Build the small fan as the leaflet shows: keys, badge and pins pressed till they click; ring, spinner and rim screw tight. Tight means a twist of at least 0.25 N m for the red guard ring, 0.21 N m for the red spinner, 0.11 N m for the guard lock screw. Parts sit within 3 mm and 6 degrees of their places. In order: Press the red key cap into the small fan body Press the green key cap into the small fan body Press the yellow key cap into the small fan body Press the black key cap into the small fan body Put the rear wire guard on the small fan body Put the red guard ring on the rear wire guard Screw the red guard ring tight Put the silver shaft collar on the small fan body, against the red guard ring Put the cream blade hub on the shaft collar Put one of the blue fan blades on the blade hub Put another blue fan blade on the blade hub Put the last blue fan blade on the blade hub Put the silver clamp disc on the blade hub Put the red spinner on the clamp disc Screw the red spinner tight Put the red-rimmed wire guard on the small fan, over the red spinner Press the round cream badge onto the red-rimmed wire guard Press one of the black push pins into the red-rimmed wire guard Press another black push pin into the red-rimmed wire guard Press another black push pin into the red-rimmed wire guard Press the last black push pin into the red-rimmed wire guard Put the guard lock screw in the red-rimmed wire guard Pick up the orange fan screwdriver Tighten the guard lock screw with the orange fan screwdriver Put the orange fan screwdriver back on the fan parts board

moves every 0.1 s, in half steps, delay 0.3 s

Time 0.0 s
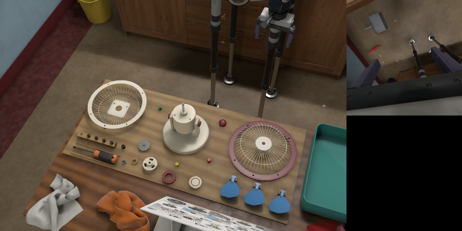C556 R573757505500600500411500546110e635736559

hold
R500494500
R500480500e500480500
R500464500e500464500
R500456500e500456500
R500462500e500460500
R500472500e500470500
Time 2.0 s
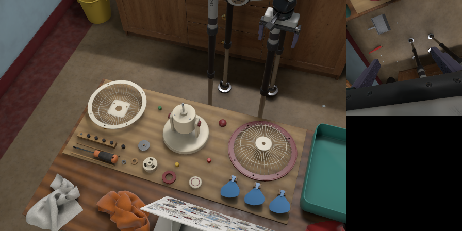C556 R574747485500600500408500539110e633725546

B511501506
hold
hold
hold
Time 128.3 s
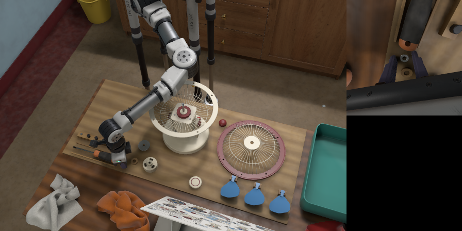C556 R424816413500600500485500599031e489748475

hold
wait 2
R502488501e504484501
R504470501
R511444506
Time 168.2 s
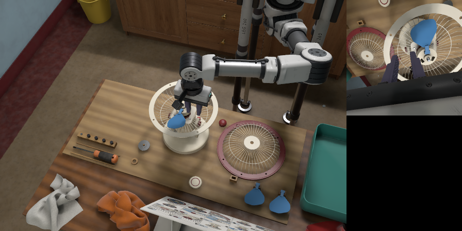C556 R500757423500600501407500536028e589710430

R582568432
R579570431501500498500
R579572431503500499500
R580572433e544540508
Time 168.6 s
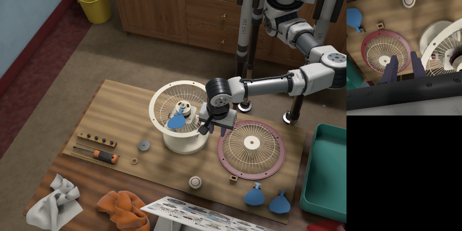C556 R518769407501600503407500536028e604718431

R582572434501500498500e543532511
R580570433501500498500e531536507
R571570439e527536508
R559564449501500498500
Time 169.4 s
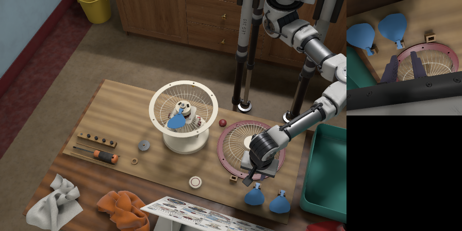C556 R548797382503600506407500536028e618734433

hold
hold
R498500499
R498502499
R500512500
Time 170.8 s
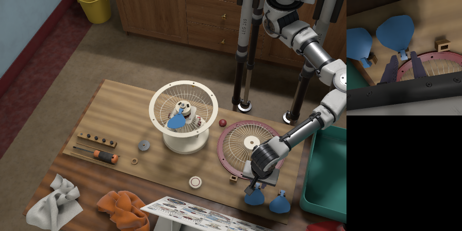C556 R548809381502600506407500536028e618740433

hold
hold
hold
hold
hold
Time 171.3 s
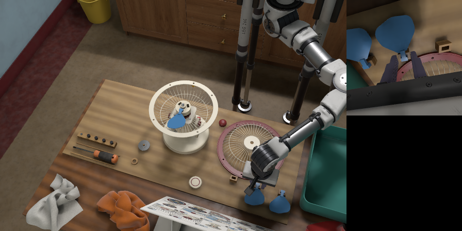C556 R548809382502600506407500536014e618740433

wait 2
R501488498
R500476500500502500500
R497466503498510499500
R491462507498522499500
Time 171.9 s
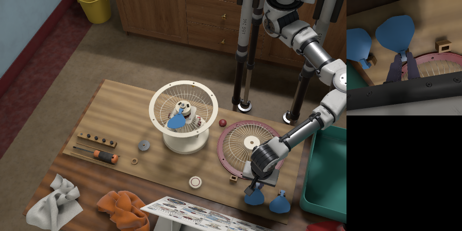C556 R548809382502600506407500536013e618740433

R484456515500542500500e494476498
R476452525500560500500e496470500
R472450530500570500500e496470500
R469448531500574500500e494474500
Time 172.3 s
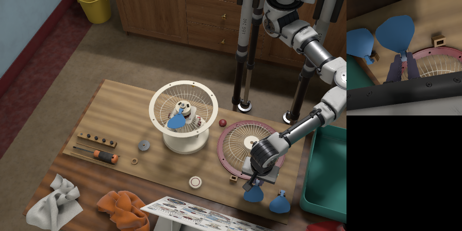C556 R546800383503600505414500551013e618736433

R470444529499576502500e494472500
R471446532501576503500
R471446532502576501500
R469446531500576500500e488480498
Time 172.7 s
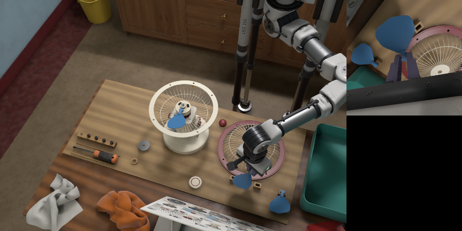C556 R541791389505600502447501585013e616730433

R470446529499578502500e486478497
R469446531499578502500e486480497
R469448531502576501500e486484497
R469448531502576501500e484480498
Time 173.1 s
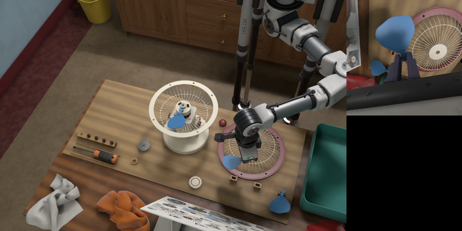C556 R535779396505600499500501600013e614725433

R469446531502576501500
R469444531499576502500
R469444531501576503500e481474499
R469448531502576501500e481452506
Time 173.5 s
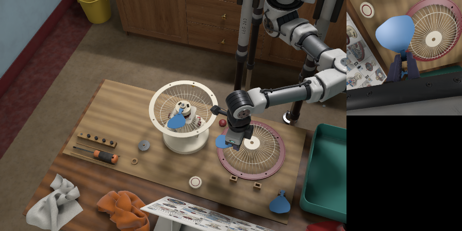C556 R528767402503600498555500584013e611721432

R467456533502576501500e476464502
R465468538502576501500e474488495
R461482543502576501500
R457492546500576500500
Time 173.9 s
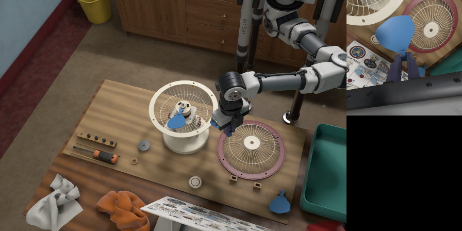C556 R522756409501600497591500542013e606714432

R454500549500576500500e466490494
R452504549502576501500e467480498
R454506551503576499500e462496493
R454508551503576499500e455512488
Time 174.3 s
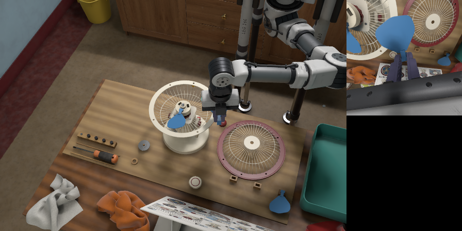C556 R513752419499600498599500486013e600715430

R452508550502576501500e451514488
R451506552502576501500
R453506553500576500500
R455508547500574500500e445516493
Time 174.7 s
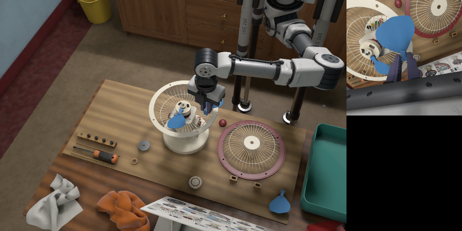C556 R502754431499600500571500430013e590715429

R464518540500562500500e457514495
R474526531500544500500e467516496
R486530516500524500500
R494528504
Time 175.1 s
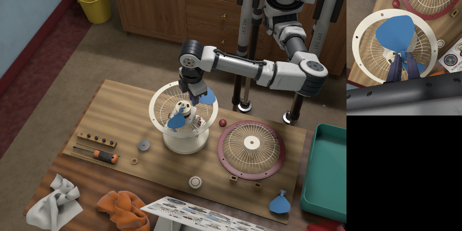C556 R493755440500600500531500405013e579719427

R500518500
R500506500500500500500
hold
hold
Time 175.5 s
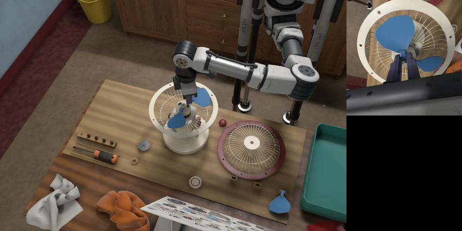C556 R491761443500600500516500401013e577722426

R500500500500500500507
R500504500
R500508500
hold
R500504500
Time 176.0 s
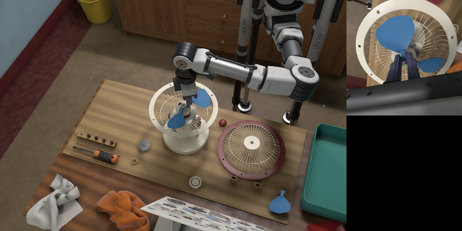C556 R491762443500600500516500401013e577723426

R500504500
R500504500
R502504501
R502504501
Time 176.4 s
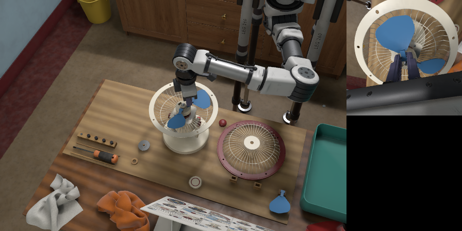C556 R491763443500600500516500401013e577723426

R501504498
R499504497
R498502499
R497500501
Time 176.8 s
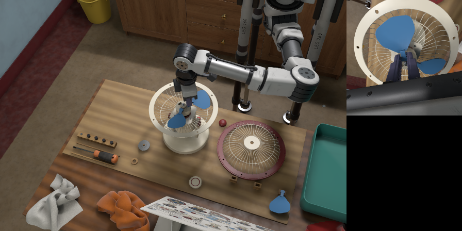C556 R491764443500600500516500401013e578724426

R497502501
R499504502
hold
R502504501
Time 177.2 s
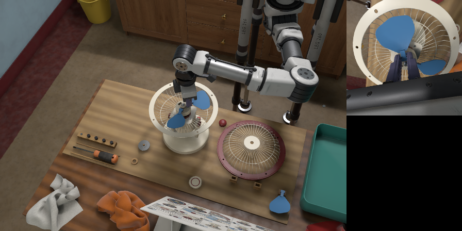C556 R490764443500600500516500401013e577724426

hold
R501504498
hold
hold
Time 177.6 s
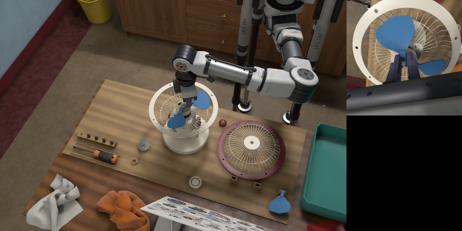C556 R491765443500600500516500401013e577724426

hold
R500502500
R500506500
R502510501
R502512501
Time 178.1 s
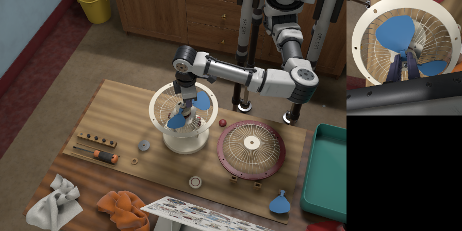C556 R491765443500600500516500401013e577725426

R500510500
hold
hold
R500500500500500500515
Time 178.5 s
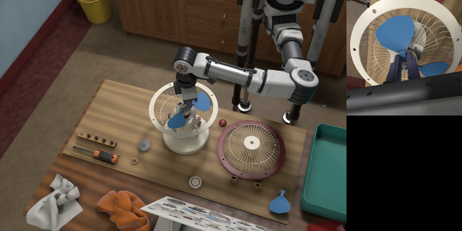C556 R491767443500600500516500401013e578726426

R500500500500500500510
hold
hold
hold
hold
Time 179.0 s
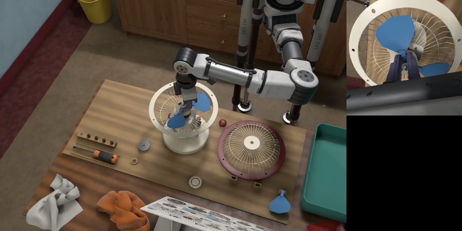C556 R491767443500600500516500401016e578726426

R500498500
R500486500
R501474498500496500500
R510464491500484500500
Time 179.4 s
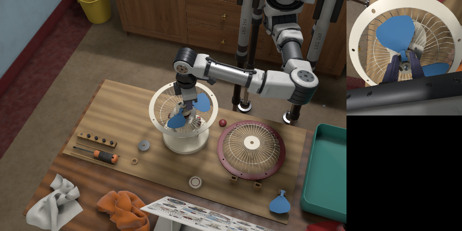C556 R491767443500600500516500401023e578726426

R523460479500468500505e526472505
R538470465500446500500e550458510
R548484456499430502500e562446516
R554492452499422502500e568454519
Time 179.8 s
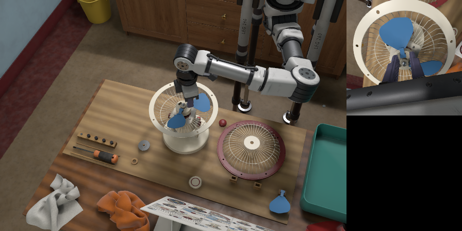C556 R493760441500600500527500404023e580722426

R556494452500422500500e562472516
R556500452500422500500e558484515
R554506452498422499500e554488516
R553514454498420499500e549502512
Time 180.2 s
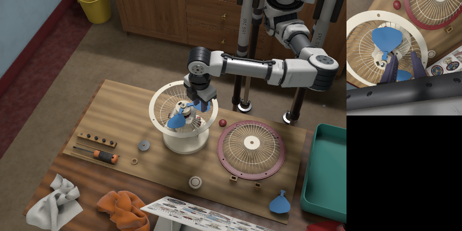C556 R504758431499600500574500432028e593713430

R551522455497420501500
R551528455498422499500
R551530455498422499500
R550530457498422499500e541498515
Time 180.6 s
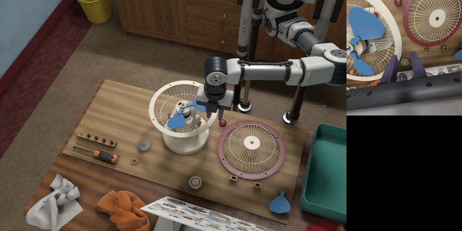C556 R515761421499600498599500485028e604713432

R552532457498422499500e537496516
R553532455498420499500e532494516
R551534455498420499500e529496515
R551532455498422499500e526500512
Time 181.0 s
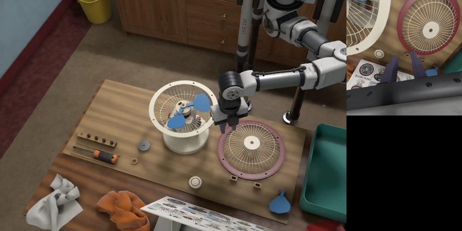C556 R526767412501600497591500541028e613713435

R553532455500422500500e524502511
R552532457501422498500e520502509
R552532457499420497500e516502508
R550530457499420497500e514502507
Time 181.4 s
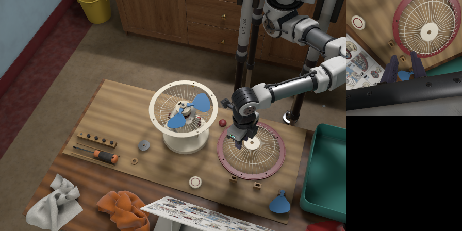C556 R537774402503600498553500585028e619713438

R550532457500422500500e513508505
R550532457500422500500e511508504
R550532457501422498500e509508503
R549532458499422497500e508510501
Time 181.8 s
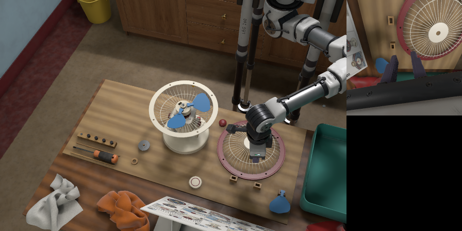C556 R548781392504600500497500600028e622714439

R549532458499422497500e508512501
R550530457501420498500e504512500
R548530456500422500500e501514496
R542534460500430500500e503516497
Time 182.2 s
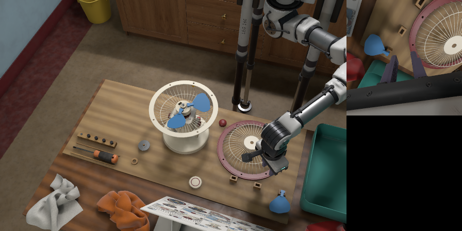C556 R558788383505600503442500582028e624717439

R535536468500442500500e501516496
R522534480500464500500e501518496
R510530491500486500500
R503518499
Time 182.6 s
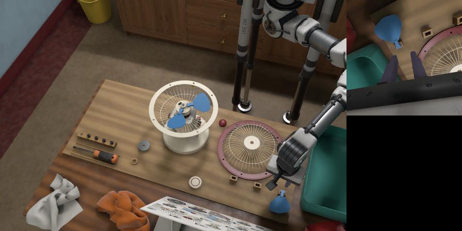C556 R568795375502600506409500542028e624720439

R500506500
hold
hold
R500512500
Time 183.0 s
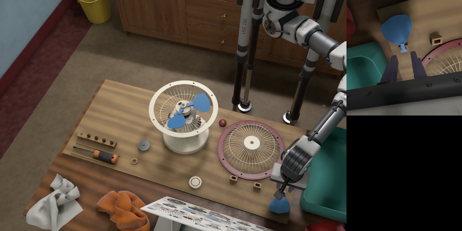C556 R569799374502600506407500536028e624723438

R500526500501498498500
R502536501
R503538499
R501532498
R500524500
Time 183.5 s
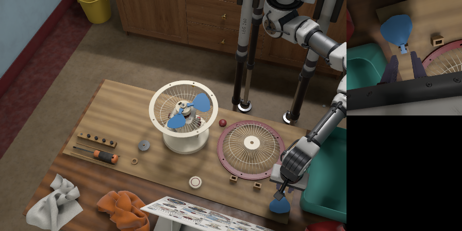C556 R569803374503600507407500535028e624725438

R500512500
hold
hold
R500500500498500499472
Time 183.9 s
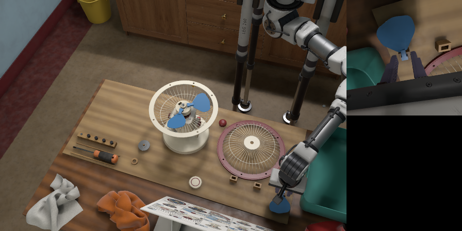C556 R569809374503600507406500535028e624728437

Re498494499
R500500500500500500500
hold
hold
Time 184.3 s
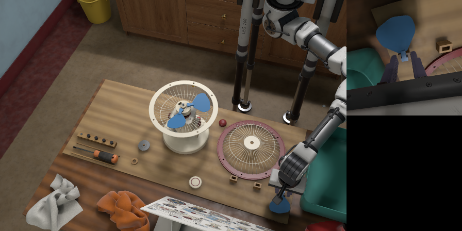C556 R569809374503600506406501535026e624728437

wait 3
R500488500
R498476499
R492464504500506500500
R483458511500512500500e497474503
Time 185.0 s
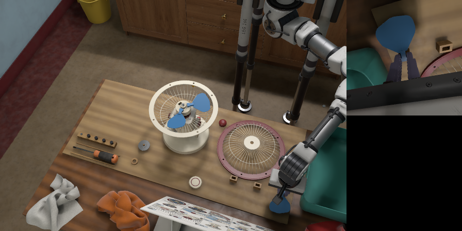C556 R569809374503600506406501535013e624727437

R469450525500524500500e496464505
R455440537500536500500e495462507
R442430547499546502500e492460505
R435422555499552502500e491458507
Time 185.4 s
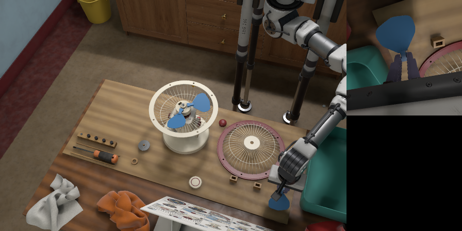C556 R567801375503600506409501541013e624722438

R432418558499554502500e485458505
R432418558500554500500e482468502
R430418557499554502500e483492494
R432418556501554503500
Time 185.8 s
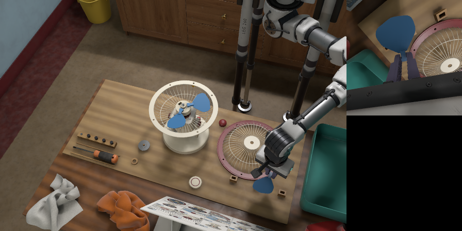C556 R554786386504600503428501570013e622713440

R433420554501554503500
R430422557500554500500
R426428562500554500500e457474490
R421440565501556503500e450474490
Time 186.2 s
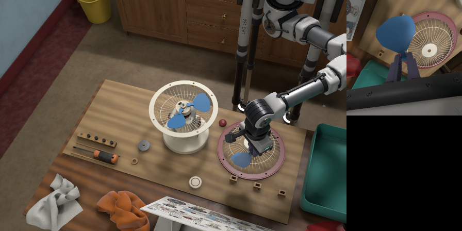C556 R540768398504600501462500592013e617710438

R415460569501556503500e443484486
R411480574501556503500e437496481
R408496577501556503500e431502479
R408504577501556503500e425506479
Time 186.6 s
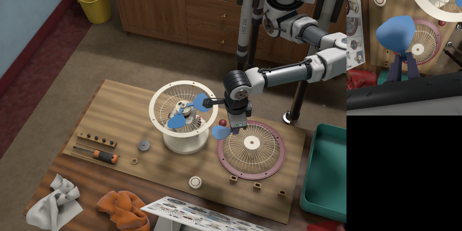C556 R523754411503600500502500600013e607705436

R406508576501554503500e418510480
R407510574501552503500e414512483
R412510572501550503500e412512489
R419510568501546503500e417510495
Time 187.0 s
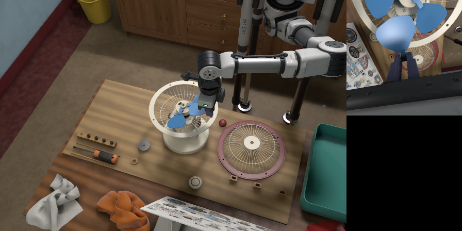C556 R504753428502600499542500591013e590706432

R437518556501538503500
R456526537499526502500
R479530518500512500500
R493528506500504500500
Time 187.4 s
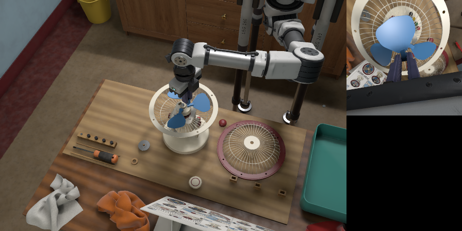C556 R485756444500600500573500568013e573708430

R500518500
hold
hold
hold
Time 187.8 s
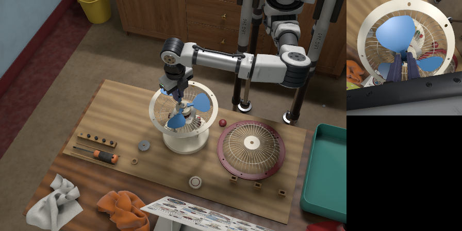C556 R482761447500600499577500563013e570711430

R500502500500500500507
R500508500502502501500
R500510500
R500508500500502500500
R500504500
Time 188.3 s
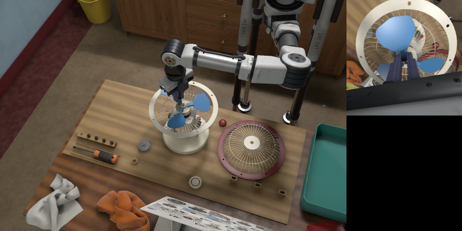C556 R482762447500600500578500563013e570712429

hold
R499504502
hold
R499506502
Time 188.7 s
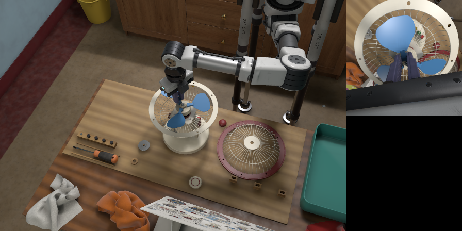C556 R482763447500600500578500562013e570713429

R502504501
R503504499
hold
R501500498
R499502497
